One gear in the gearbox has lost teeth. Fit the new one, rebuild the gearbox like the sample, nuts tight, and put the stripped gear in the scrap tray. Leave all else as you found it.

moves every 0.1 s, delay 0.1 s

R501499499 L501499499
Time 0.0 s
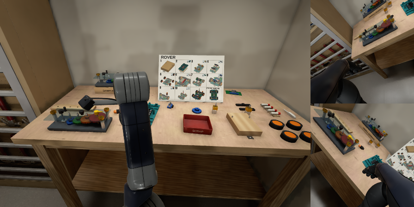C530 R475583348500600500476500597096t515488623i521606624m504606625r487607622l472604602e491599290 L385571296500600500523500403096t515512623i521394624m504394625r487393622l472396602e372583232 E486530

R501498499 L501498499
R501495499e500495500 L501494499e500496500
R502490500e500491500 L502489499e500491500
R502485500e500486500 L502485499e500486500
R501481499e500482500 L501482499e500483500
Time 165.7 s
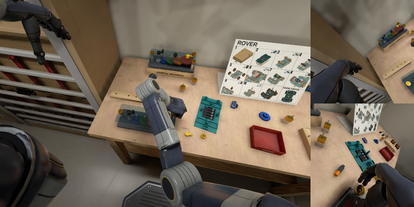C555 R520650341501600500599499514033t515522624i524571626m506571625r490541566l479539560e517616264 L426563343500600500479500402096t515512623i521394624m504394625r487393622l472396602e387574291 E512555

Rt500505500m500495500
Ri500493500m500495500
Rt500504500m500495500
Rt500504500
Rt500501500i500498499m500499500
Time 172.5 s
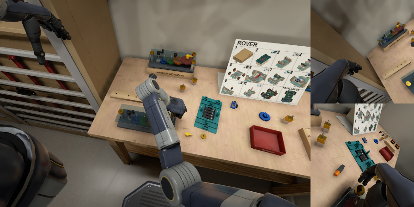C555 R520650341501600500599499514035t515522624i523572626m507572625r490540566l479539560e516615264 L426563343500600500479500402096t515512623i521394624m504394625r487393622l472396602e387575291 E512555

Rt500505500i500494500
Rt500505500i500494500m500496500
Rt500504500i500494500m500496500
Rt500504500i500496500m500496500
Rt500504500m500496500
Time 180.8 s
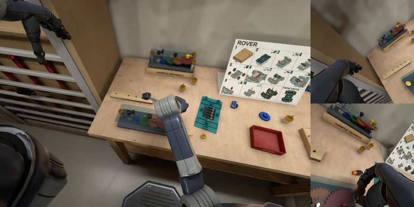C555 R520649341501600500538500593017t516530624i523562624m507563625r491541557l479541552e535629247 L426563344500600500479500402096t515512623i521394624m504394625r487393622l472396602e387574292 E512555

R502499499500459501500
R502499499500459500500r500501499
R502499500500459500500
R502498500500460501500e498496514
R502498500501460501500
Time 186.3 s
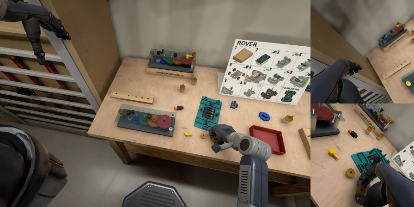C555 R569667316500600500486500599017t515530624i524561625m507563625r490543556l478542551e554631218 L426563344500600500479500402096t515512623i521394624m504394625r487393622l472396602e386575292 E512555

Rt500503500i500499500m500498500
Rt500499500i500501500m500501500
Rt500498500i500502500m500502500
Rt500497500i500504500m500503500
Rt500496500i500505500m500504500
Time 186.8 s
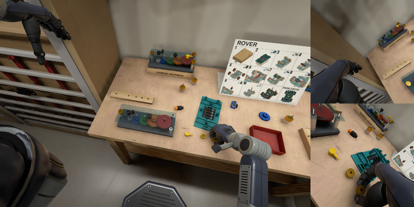C555 R569667316500600500486500599022t515528625i524564625m507566626r490543556l478542551e554631218 L426563344500600500479500402096t515512623i521394624m504394625r487393622l472396602e387575292 E512555

Rt500492500i500507501m500507500r500499502l500499501
Rt500492500i500506501r500498506l501498505
Rt500493499i500504500r500499504l500499504
Rt500498500r500499503l500499503
Rt500501500i500501500r500500502l500500502
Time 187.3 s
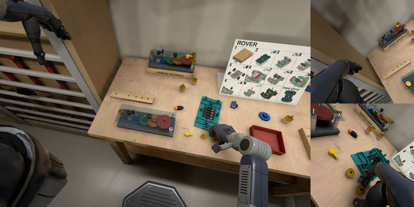C555 R569667316500600500486500599038t515519624i524572625m507572625r490541562l478540556e554631218 L426563344500600500479500402096t515512623i521394624m504394625r487393622l472396602e386575292 E512555

Rt500502500
Rt500502500m499500500r500500502l500500502
Rr500500502l500500502
Rr500500502
Rr500500502
Rr500499502l501499501 Lr500502500
Li501500500m501500500r500520501l501508504
Li502500500r501551487l503537506
Li502500500m502500500r502562457l507561486
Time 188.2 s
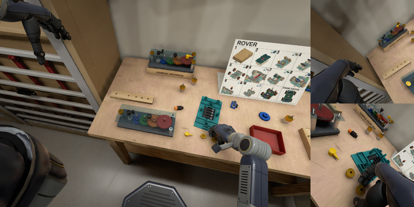C555 R569667316500600500486500599036t515521624i524572626m506572625r490540566l479539559e554631218 L426563344500600500479500402096t515512623i522395624m505394625r488418621l473409608e386575292 E512555

Lr502542447l506553460
Lr502515463l505526456
Lr501501487l501504474
Lr500500498l500500492
R500499499 L501500499t500496501i501507501m500504500r500499496l500500495
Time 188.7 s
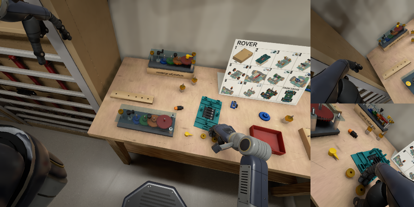C555 R569667316500600500486500599036t515521624i524572626m506572625r490540566l479539559e554631218 L426563344500600500479500402096t515512623i523394624m506394625r490460570l479461564e386575292 E512555

R500493499 L505506499t500488501i501515501m500512500e497501495
R500487499 L510513499i500514501m500512500e494501489
R501480498 L514520498t500487500i500511500m500512500e493502485
R501474498 L517525497t500488500i500511500m500512500e492503482
R501471497500501500500 L519529497t500487500i500511500m500512500e492502482
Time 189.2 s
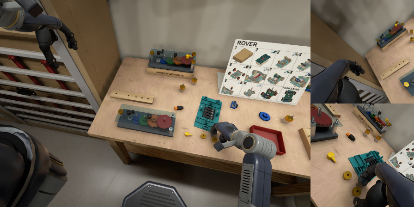C555 R569659316500600500486500599036t515521624i524572626m506572625r490540566l479539559e553631220 L432572344500600499479499402068t515495624i524414626m506411625r490460566l479461560e383576285 E512555

R502470496500502500500 L520531498t500487500i500511500m500512500e494502484
R504469495500503500500 L520531498t500489500i500505500m500512500
R504470493500504500500 L520531498t500497500i500505500m500505500e504516497
R504471493500504500500 L522532499t500498500m500504500
R504473493500503500500 L523531499t500501500i500501500m500501500
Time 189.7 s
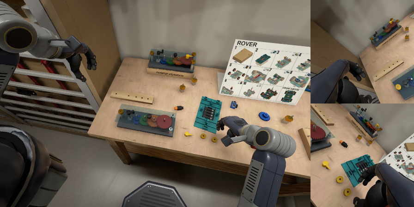C555 R570642313500600501492499600036t515521624i524572626m506572625r490540566l479539559e551632227 L443590343500600499479499402043t515483624i524425626m506425625r490460566l479461560e384582281 E512555

R502479494500502500500 L522531498t501485498i499508499m500509498r500500499l500499498
R501485496499502500500 L521531497t500498500i500501500m500501500r499500500l500499500e507517500
R501492497 L520531498t501486497i499508498m500507498r500500499l500500499
L520531498t499505501i500497500m500496501r500500501l500500501
L519531498m500497501e514524500
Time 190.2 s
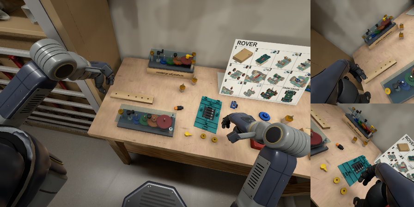C555 R571635311500600500495500600036t515521624i524572626m506572625r490540566l479539559e550632232 L455608343500600499479499402026t516472623i523432624m506431624r490460565l478461559e389592282 E512555

L517531499i501495501
L515532500
L514533499
L513532499
L512529499
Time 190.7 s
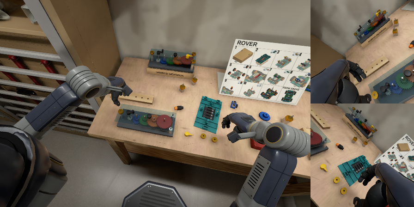C555 R571635311500600500495500600036t515521624i524572626m506572625r490540566l479539559e550632232 L463626343500600499479499402038t515480625i524427625m506427626r490460566l478461560e395603279 E512555

L510523498
L507516498e503505497
L504508498
L501502499
hold
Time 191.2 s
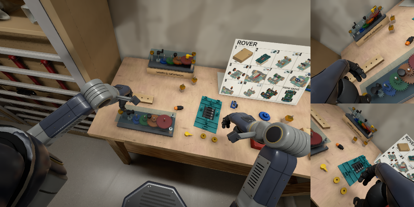C555 R571635311500600500495500600036t515521624i524572626m506572625r490540566l479539559e549632232 L466634343500600500479500402038t515480625i524427625m506427626r490460566l478461560e397606277 E512555

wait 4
L501499498
hold
hold
L500499499
hold
L500501499
L500506499
L499511499
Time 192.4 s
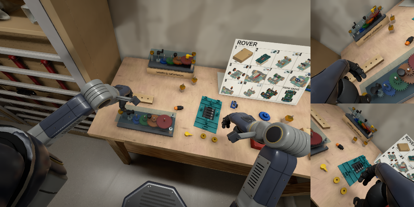C555 R571635311500600500495500600036t515521624i524572626m506572625r490540566l479539559e549632232 L466635343500600499479500402038t515480625i524427625m506427626r490460566l478461560e397607276 E512555

L499515499
L499518499
L499519500
L499516500
L499512499
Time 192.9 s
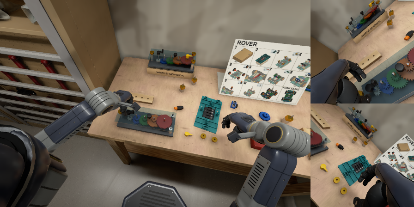C555 R571635311500600500495500600036t515521624i524572626m506572625r490540566l479539559e549632232 L465645343500600500479500402038t515480625i524427625m506427626r490460566l478461560e398610271 E512555

L500510499
L500509499
L500507499
L500505499
L500503499
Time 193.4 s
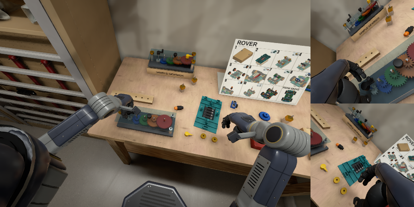C555 R571635311500600500495500600036t515521624i524572626m506572625r490540566l479539559e549632232 L465650343500600500479500402038t515480625i524427625m506427626r490460566l478461560e399611269 E512555

hold
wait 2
L501499499t500490500i500509500m500509500
L502498499t500487500i500512500m500512500
Lt500488500i500512500m500512500
Lt501494498i499503499m500503498r500500499l501500499
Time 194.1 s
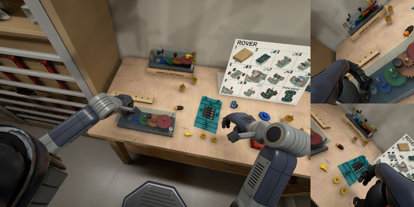C555 R571635311500600500495500600036t515521624i524572626m506572625r490540566l479539559e549632232 L466650343500600499479500402019t515470625i524436626m506436626r490460566l478461560e399611269 E512555

Lt501488496i499505498m500505497r500500497l501500497
Lt502481493i498508497m500507496
L500499500t502480493i499509497m500508497r500500497l501500497
Lr500500497l501500497
Li499509497r500500497
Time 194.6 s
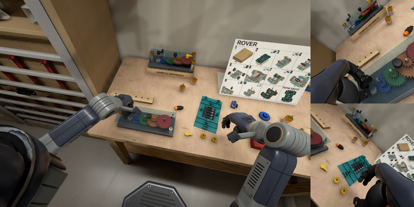C555 R571635311500600500495500600036t515521624i524572626m506572625r490540566l479539559e550632233 L466650343500600499479499402012t515466624i523439625m506441624r490460563l479461556e399611269 E512555

Lr500500497l500500498
Lr500500497l500500498
L500498500l500500498
L500497500r500499497l500499498
L500495500
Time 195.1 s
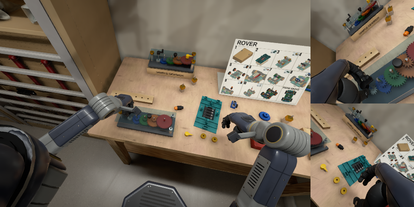C555 R571635311500600500495500600036t515521624i524572626m506572625r490540566l479539559e550632233 L466650343500600499479499402011t515466624i524440625m506441624r490460559l479460553e399611269 E512555

L500494499
L500494499
L501494499r499499499l500499499
L501494499
L500494499e497496505
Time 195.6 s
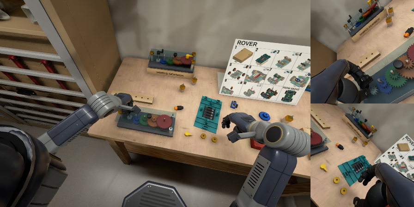C555 R571635311500600500495500600036t515521624i524572626m506572625r490540566l479539559e550632233 L466647343500600500479500402011t515466623i524439625m506441624r490459556l478459551e399610270 E512555

L500494499r500498499
L500494499
L500494499
L500495499
L501496499
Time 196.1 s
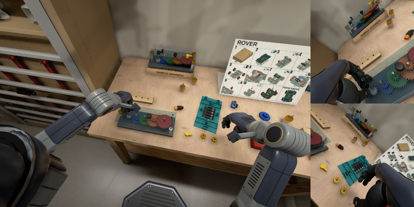C555 R571635311500600500495500600036t515521624i524572626m506572625r490540566l479539559e549632233 L466644343500600500479500402011t515466623i524439625m506441624r490457556l478459551e398609272 E512555

L500497499
L500498499
hold
hold
L500499498
hold
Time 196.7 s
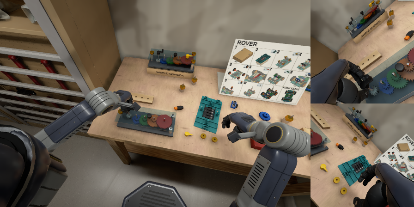C555 R571635311500600500495500600036t515521624i524572626m506572625r490540566l479539559e549632233 L466643343500600500479500402011t515466623i524439625m506441624r490457556l478459551e398609272 E512555

L500498497
L500497497
L500497498
L500497499
hold
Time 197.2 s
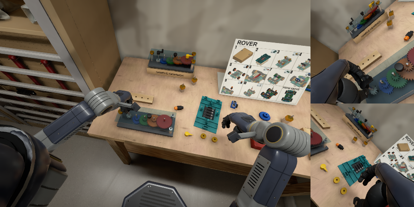C555 R571635311500600500495500600036t515521624i524572626m506572625r490540566l479539559e549632232 L466642343500600500479500402011t515466623i524439625m506441624r490457556l478459551e398609272 E512555

hold
L500499498
Lt502483494m499507497
hold
hold
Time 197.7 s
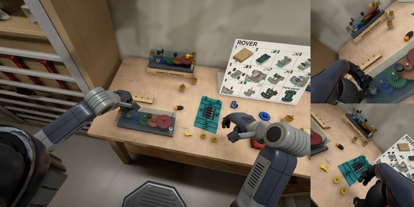C555 R571635311500600500495500600036t515521624i524572626m506572625r490540566l479539559e549632232 L466642342500600500479500402011t515466623i524439625m506441624r490457556l478459551e397609272 E512555

hold
L500498499
L500497499
L500497499
hold
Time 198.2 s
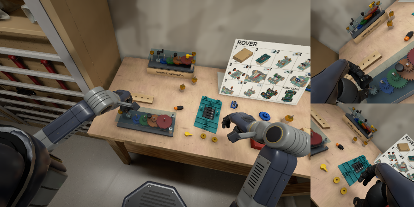C555 R571635311500600500495500600036t515521624i524572626m506572625r490540566l479539559e549632232 L465641343500600500479500402011t515466623i524439625m506441624r490457556l478459551e397608272 E512555

L501497499
hold
L501496499
L500495499
L501494499
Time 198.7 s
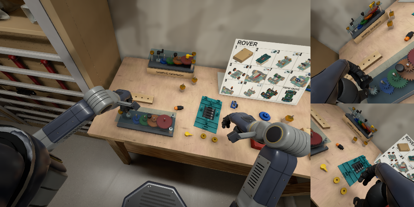C555 R571635311500600500495500600036t515521624i524572626m506572625r490540566l479539559e550632232 L466640343500600500479500402011t515466624i524439625m506441624r490457556l478459551e398608273 E512555

L501497498
L500498498
L500497498
L500496499
L500496499
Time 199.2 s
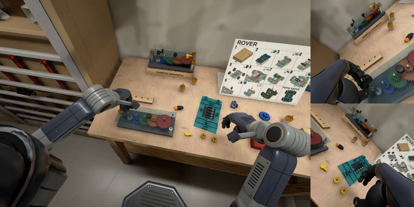C555 R571635311500600500495500600036t515521624i524572626m506572625r490540566l479539559e549632232 L466639342500600500479500402011t515466624i524439625m506441624r490457556l478459551e397608273 E512555

L500497499
L501497499
Lt501483494i498510496
L500499499
hold
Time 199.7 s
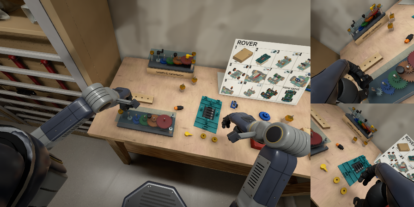C555 R571635311500600500495500600036t515521624i524572626m506572625r490540566l479539559e549632233 L466637342500600500479500402011t514466623i524439625m506441624r490457556l478459551e397608274 E512555

hold
L495500502
L489500506
L484500510
L480500513
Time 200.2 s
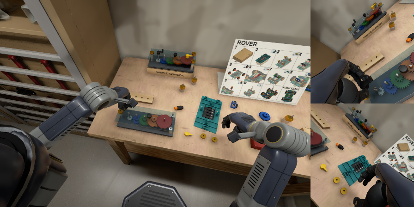C555 R571635311500600500495500600036t515521624i524572626m506572625r490540566l479539559e549632233 L462638345500600499479500402011t514466623i524440624m506441624r490457556l478459551e396606273 E512555

L477501514e491490494
L476502514
L476504514
L477506515
L478511515
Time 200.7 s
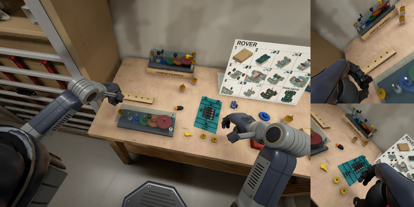C555 R571635311500600500495500600036t515521624i524572626m506572625r490540566l479539559e550632232 L449640353500600499479499402011t514466623i524440624m506441624r490457556l478459551e392603270 E512555

L480516515
L482518514
L484518513e499499501
L488519509
L493520505
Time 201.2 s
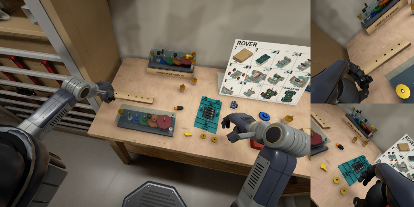C555 R571635311500600500495500600036t515521624i524572626m506572625r490540566l479539559e550632232 L439649361500600499479499402011t514466623i524440624m506441624r490457556l478459551e392603269 E512555

L497521502
L499522500
L500523499501500501500t503484495m500508497
L500522499
L499516500
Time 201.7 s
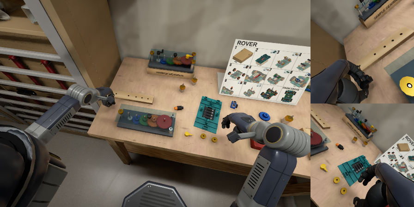C555 R571635311500600500495500600036t515521624i524572626m506572625r490540566l479539559e550632232 L437662363500600500479500402011t514466624i524440624m506441624r490457556l478459551e395607268 E512555

L499510500
L501506499
L501503499
L500501499
L500501499
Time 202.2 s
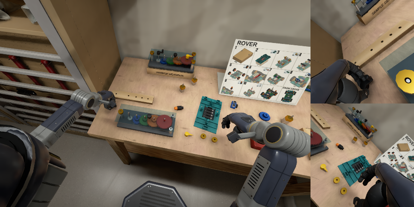C555 R571635311500600500495500600036t515521624i524572626m506572625r490540566l479539559e550632232 L437667363500600500479500402011t515467624i524440624m506442624r490457556l478459551e396609267 E512555

hold
hold
hold
Lt500491498i499505499m500503499
Lt499500500i500501500m500501500
Lt500501500i500499500m500499500
